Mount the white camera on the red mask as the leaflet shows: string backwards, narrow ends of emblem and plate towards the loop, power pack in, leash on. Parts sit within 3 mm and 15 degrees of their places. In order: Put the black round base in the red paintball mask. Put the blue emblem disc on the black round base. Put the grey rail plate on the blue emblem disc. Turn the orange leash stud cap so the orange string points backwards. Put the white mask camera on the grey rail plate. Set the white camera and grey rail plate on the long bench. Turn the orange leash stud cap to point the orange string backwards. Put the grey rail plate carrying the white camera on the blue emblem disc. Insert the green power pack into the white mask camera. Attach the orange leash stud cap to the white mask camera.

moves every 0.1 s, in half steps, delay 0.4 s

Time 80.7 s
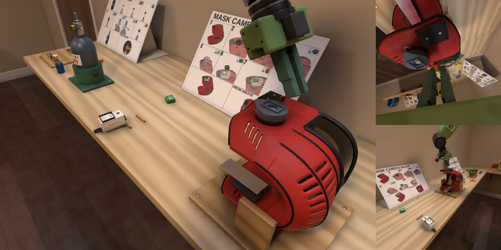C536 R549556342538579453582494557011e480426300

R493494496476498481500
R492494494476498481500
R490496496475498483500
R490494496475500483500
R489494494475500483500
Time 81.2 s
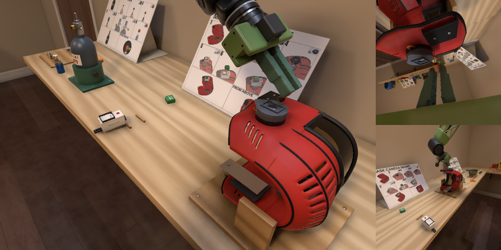C536 R546554341552559438579495561011e476432309

R490496496475498483500
R490496496472498483500
R490496496473500481500
R490496498476500484500
R490496496478500486500
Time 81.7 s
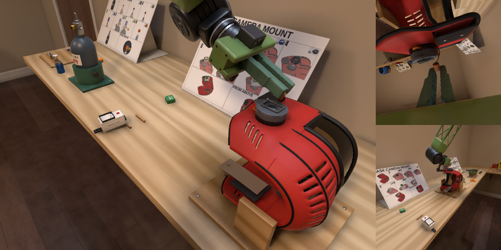C536 R544552339560534428578496563011e474440319

R492498497482500487500
R496500499487500490500
R499498499493500496500
hold
hold
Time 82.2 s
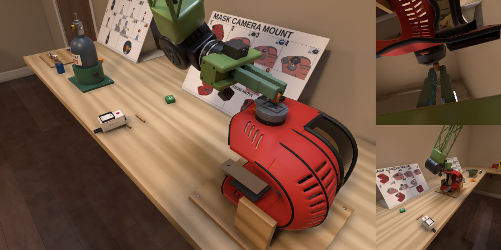C536 R541551338564506424577499564011e474450327

hold
hold
hold
hold
hold
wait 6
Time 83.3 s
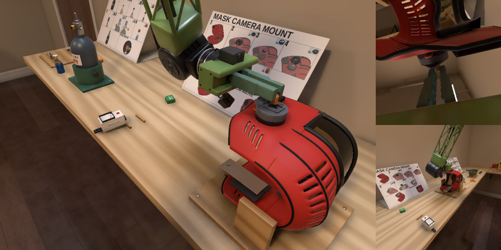C536 R541551338564499424576500564010e475453329

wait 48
R500504500
R500508500
R500510500
R499510499
R499510499
R500510500
R500508500
R500506500
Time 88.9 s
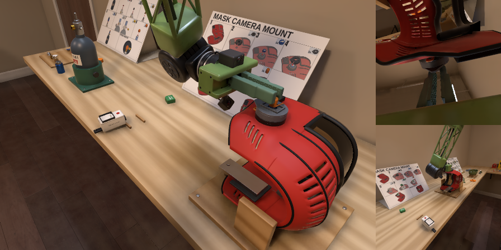C536 R541552338564499424576500564010e475454330

hold
hold
hold
hold
hold
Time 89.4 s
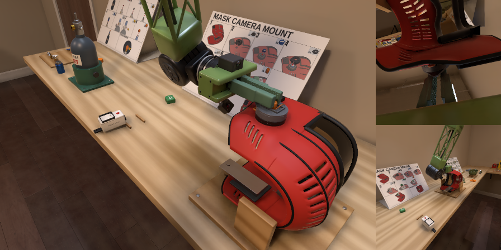C536 R541554338565498424576500565010e475456331

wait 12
R499508499
hold
hold
hold
hold
hold
R499504499
R499498501
R499492501
R499486501
R500486503
R504488507
R506494511
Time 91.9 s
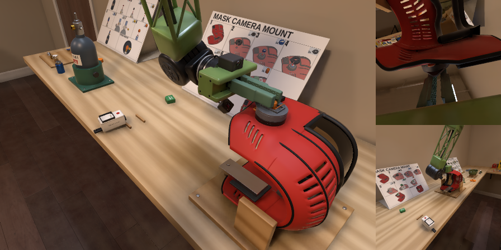C536 R541554338565499424576500565011e475456331

R507500516
R507504518
R507502518
R507500518
R510500518
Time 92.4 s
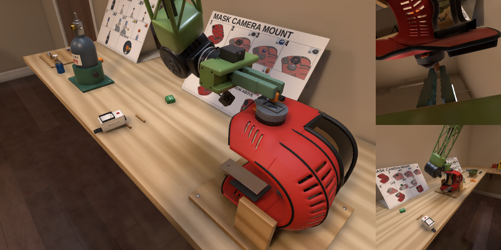C536 R542551341564499423577500564011e475455330

R510500518
R507502518
R507506518
R507510518
R507512516
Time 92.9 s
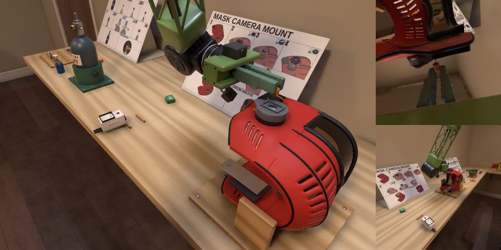C536 R544551345564499423577500564011e475457332

R506510514
R504512510
R503514506
R501514501
R500510500
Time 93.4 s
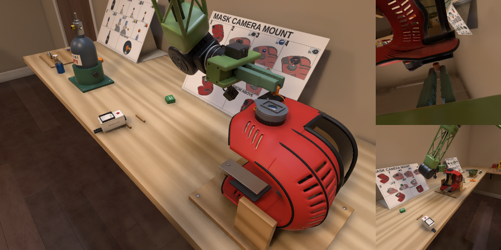C536 R546553351564499423577500564011e476462335

R500506500
hold
hold
R500500500500500500514
R500500500500500500511
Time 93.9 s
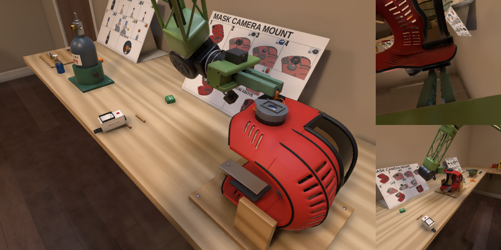C536 R546556351564499424576500564011e477464336

hold
hold
hold
R497498503
R494496508
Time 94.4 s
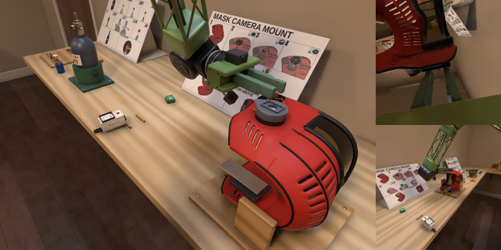C536 R546556351564499424576500564022e477464336

R490492513
R487488513
R491490508
hold
R500502500
hold
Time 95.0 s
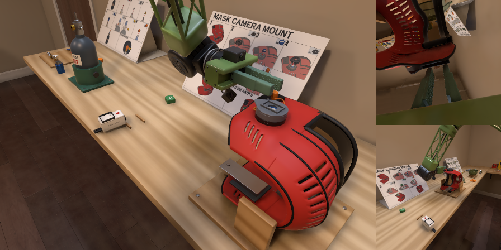C536 R545556353564499424576500564022e476464336

R499500501500500500533
R489496506506504500500
R479488510511508497500
R466482517518512496500
R456482524524518496500
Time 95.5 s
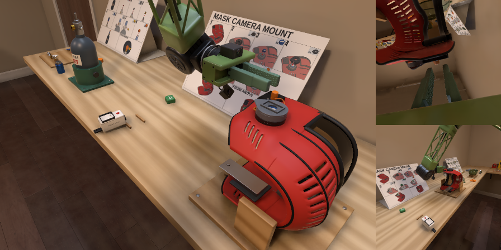C536 R544554354564499424576500564022e475463337

R447482526527520496500
R447488526530520496500
R445498526530520496500
R443508525527522496500
R443514525527522496500
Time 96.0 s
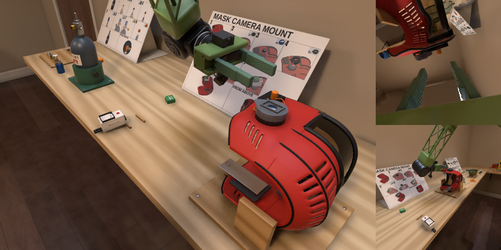C536 R535551359555510417583488554055e470460336

R443518525530520496500
R440518525530520496500
R440520525528522495500
R442520526530522496500
R443520528530520496500
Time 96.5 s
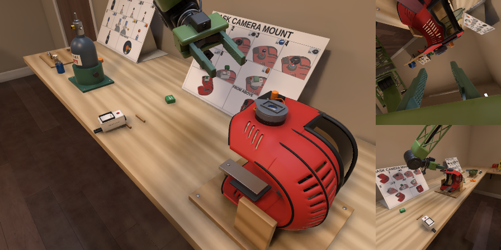C536 R521551365541529414590474534055e465457336

R442518529530520496500
R442520532528522497500
R442518529528522497500
R442518529530520496500
R440518531530520496500
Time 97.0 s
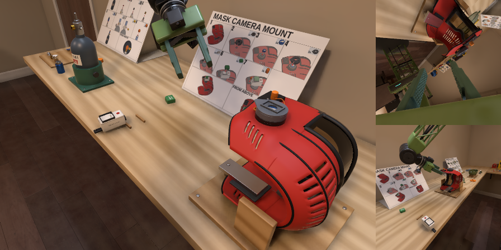C536 R504557373527551418593463507055e460454336

R442522532530520496500
R442528532530520496500
R442528532530522496500
R443534531530522496500
R443540531530520496500
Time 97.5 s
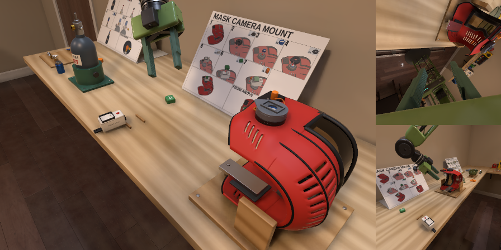C536 R488562381514571431590462479055e454449334

R443542531530520496500
R445542532530520496500
R446542531530520496500
R446542531530520496500
R446542531530520496500
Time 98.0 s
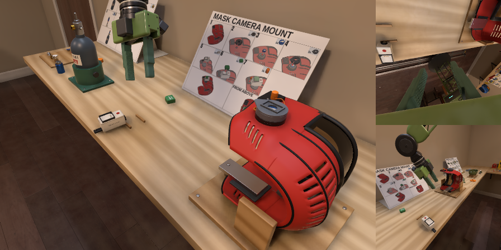C536 R472571390506587451581467452055e447444331

R446544528530520496500
R449546528530520496500
R456548529530520496500
R464554527527516496500
R474556522523514497500
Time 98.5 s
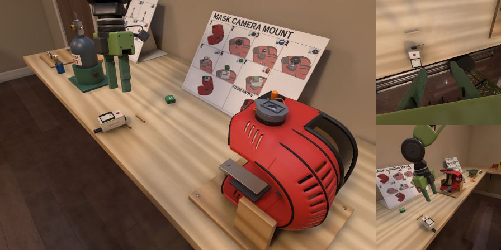C536 R455584400503598479567482428055e438441331

R487548515516510499500
R494536508508506500500
R497520503504502499500
hold
hold
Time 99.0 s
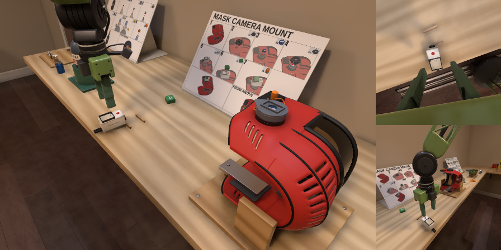C536 R445598407505600502553499415055e433444334

hold
R500508500
R503514500
R503522500
R503526500
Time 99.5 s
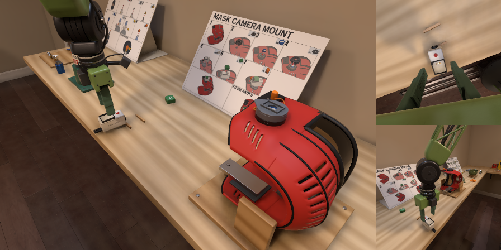C536 R445601407506600504552501414055e432446335

R501526501
R503526503
R501526501
R503524500
R503518500
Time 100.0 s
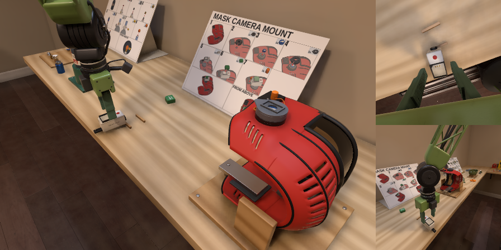C536 R445606407506600504552501414055e433449337

R501512501
hold
hold
hold
R500502500500500500460
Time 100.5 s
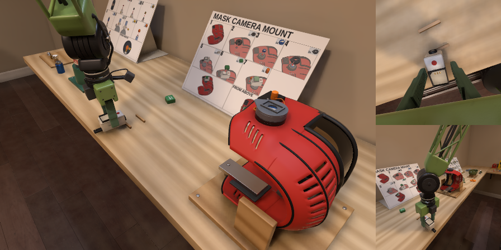C536 R446613408506600504552501414055e434454341

R500500500500500500460
R500500500500500500460
R500500500500500500460
R500500500500500500490
R500500500500500500490
R500500500500500500490
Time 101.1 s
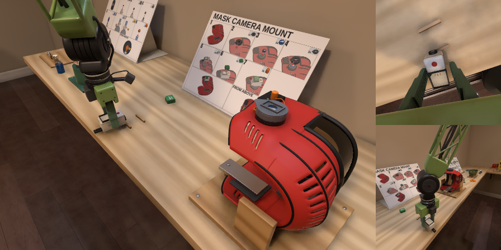C536 R446613408506600504552501414042e434454341

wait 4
R501486499500502500500
R503468497500504500500
R507448493500508500500
R514436489500512503500
R526432480500518503500
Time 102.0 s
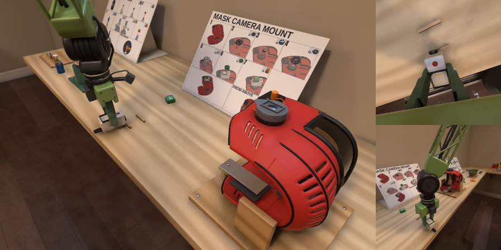C536 R446613408506600504552501414036e434454341

R536436476499524501500
R543438475499526501500
R545438475500526500500
R545438475500526500500
R544438476500526503500
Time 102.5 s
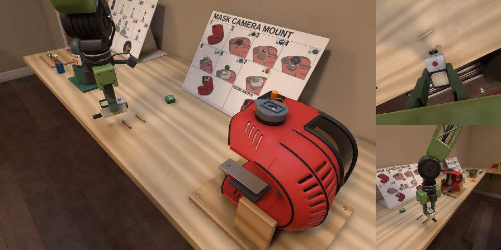C536 R450597404505600504541501409036e436444333

R547438474500526503500
R548438472499526501500
R547440474499526501500
R548442472499526501500
R551444469500526500500
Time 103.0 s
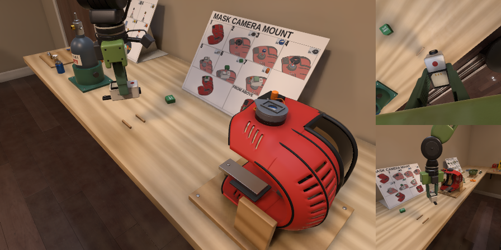C536 R463580397504600503516502401036e442432321

R553450465501526501500
R554458464500526503500
R556466460499526501500
R558470460499526501500
R561470460499526501500
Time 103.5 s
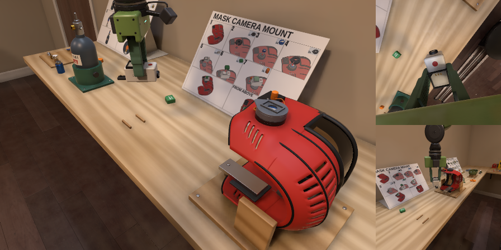C536 R477564389503600502491502400036e449422309

R565472461499526501500
R567472460500526500500
R565470458500526500500
R563468458500526503500
R561470460500526503500
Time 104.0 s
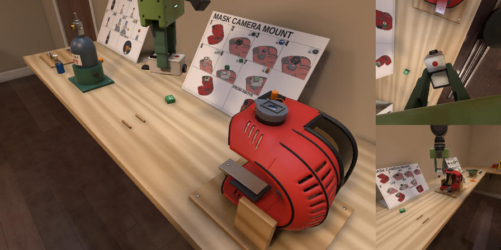C536 R493555378501600501466501406036e457416298

R561472460499526501500
R560480458500524500500
R560488452500520500500
R561496448499518501500
R560502447499516501500
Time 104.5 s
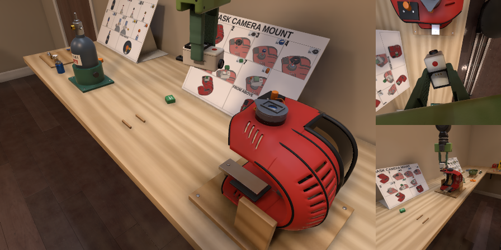C536 R511547366500600501443500418036e465412288

R557508447500514500500
R553512448500512500500
R544522457500510500500
R534530466500508500500
R521528476500506500500
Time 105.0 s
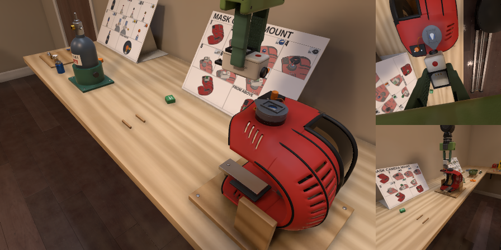C536 R528545352499600500429499429036e474410280

R514522486
R507512493
R501504499
hold
hold
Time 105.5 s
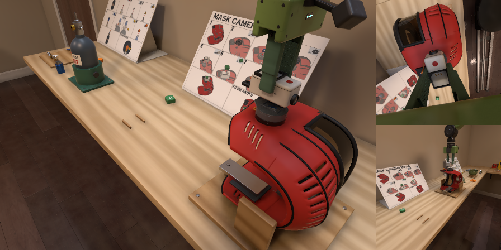C536 R538552342498600501424499435036e482412277

R501502499497502500500
hold
R501506501
R500506500
R500506500
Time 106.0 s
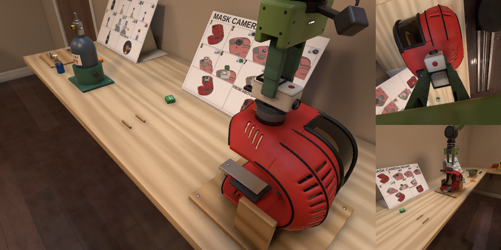C536 R538553342498600500424499435036e483412277

R500506500
R500506500
R501508499
R503508500
hold
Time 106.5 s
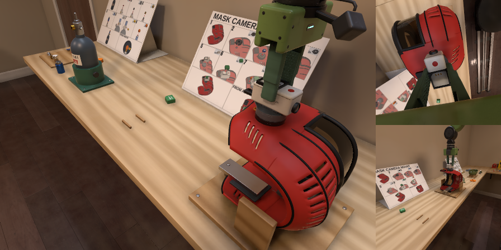C536 R538554342498600500423499436036e483413278

hold
R503510500
R503512500
R503514500
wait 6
R501512499
R501510499
R501506499
R501504499499502501500
hold
R503504497
R501504499499500499500
hold
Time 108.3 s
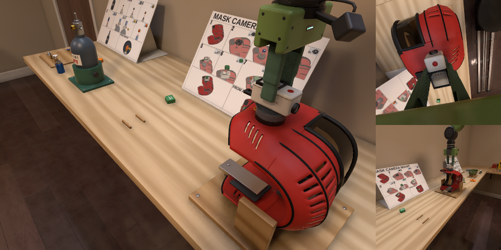C536 R538555342498600500423499436036e483413278

R501504499
hold
hold
hold
hold
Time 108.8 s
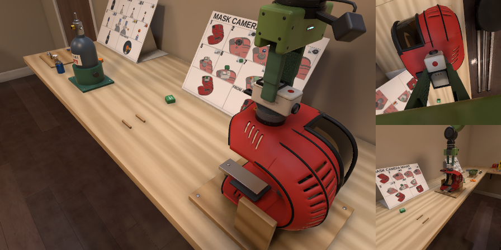C536 R538555342498600500423499436036e483413278

R500504500
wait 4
R499502499
R499500499
hold
hold
hold
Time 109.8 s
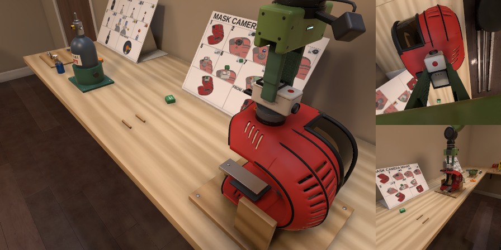C536 R538555342499600500423499436036e483413278

R500500500
R500498500
hold
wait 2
R500502500
R500506500
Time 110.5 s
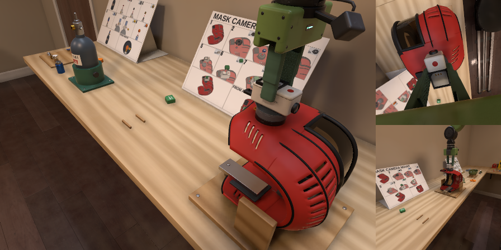C536 R538554342499600499423498437036e483413278

R500508500
R500512500
R500514500
R500518500
R500520500
R500522500
hold
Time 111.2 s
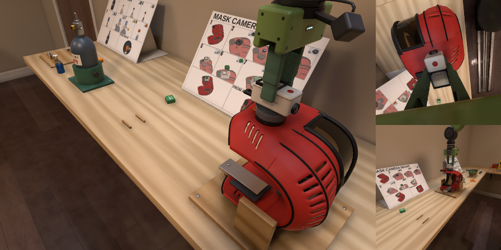C536 R538555342499600500423499437036e483413278

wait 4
R500522500499500501515
hold
hold
hold
R501500499
hold
R500500500
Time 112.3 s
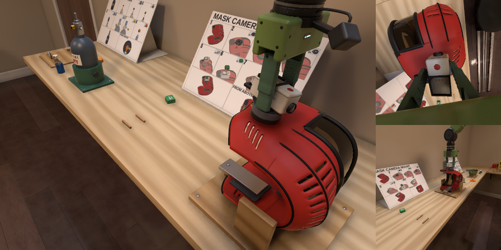C536 R538558342498600499423498437050e484414279

hold
hold
R500492500
R500482500
R499472499
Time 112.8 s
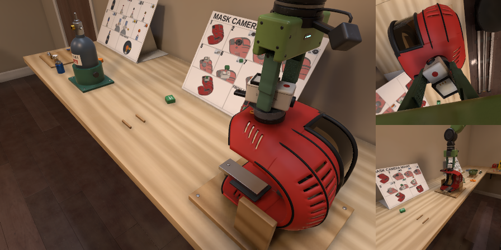C536 R538557342498600499423498436051e484414279

R500464500
R500460500
R503462500
R501468501
R500474503
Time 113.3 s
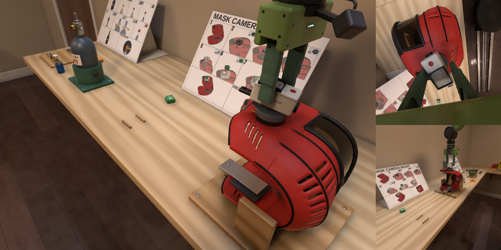C536 R538552342498600499423498436051e482412277

R499486501
R500496500
hold
hold
hold
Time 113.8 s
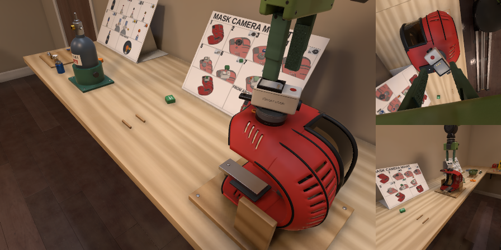C536 R538544342498600499423498436051e480409274

hold
hold
hold
hold
hold
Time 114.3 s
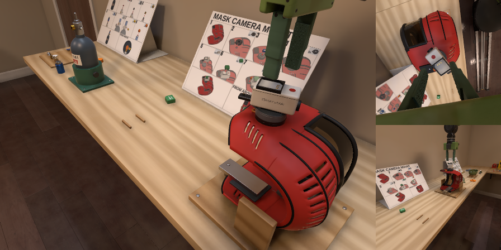C536 R538544342498600499423498436051e480409274

hold
hold
hold
hold
hold
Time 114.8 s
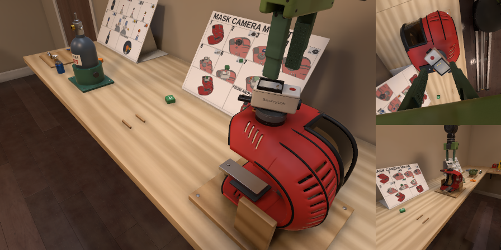C536 R538544342498600499423498436051e480409274

hold
hold
hold
hold
hold
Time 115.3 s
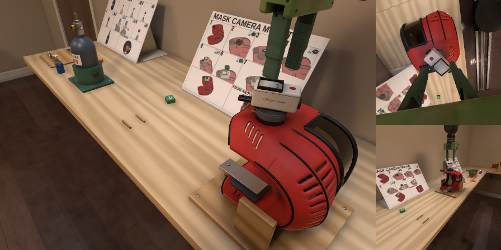C536 R538544342498600499423498436051e480409274

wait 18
R500502500500494500503
R500504500501488499503
R500506500501482499503
R500508500500476500495
R500510500501474501500
R500510500503472500500
R500510500501470499500
R499514501501472499500
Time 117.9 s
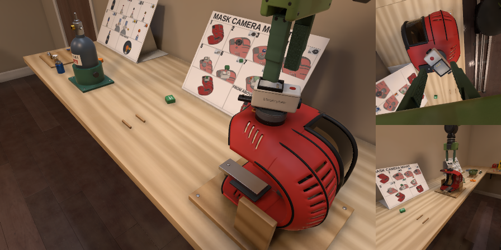C536 R538544342499600500428499430054e480409274

R499522501500474500500
R499526499500476500500
R501530501501480499500
R500528500501486499500
R500518500
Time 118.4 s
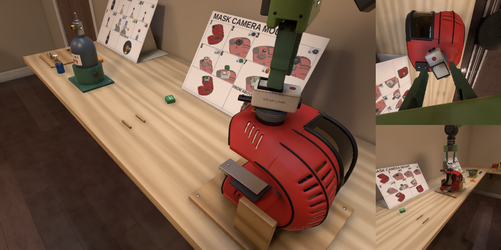C536 R538548342499600501450500414048e481410275

hold
hold
hold
hold
R499500499500500500460
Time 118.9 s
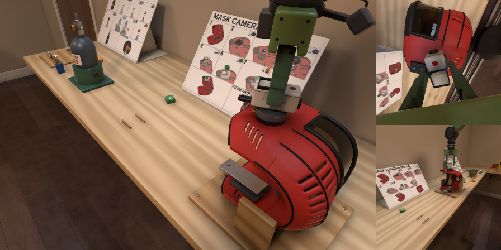C536 R538555343500600501464501407048e483413278

R499500499500498500460
R500500500500498500460
R500500500500500500490
R500500500500502500490
R500500500500500500490
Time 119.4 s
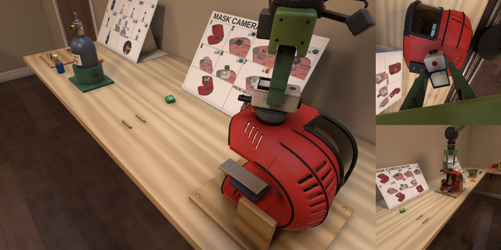C536 R538555342500600501465501407036e483412277

hold
hold
hold
hold
hold
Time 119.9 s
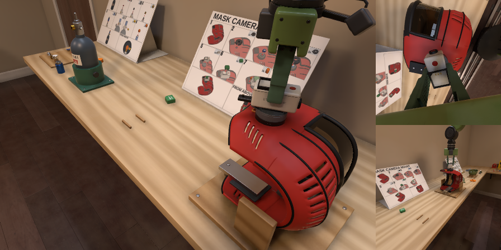C536 R538555342500600501465501406036e483412277

hold
R500496500
R501492499
R501486499500502500500
R500482500500506500500
R499480501500512500500
R500480500500516500500
R500480500500518500500
R500480500500520500500
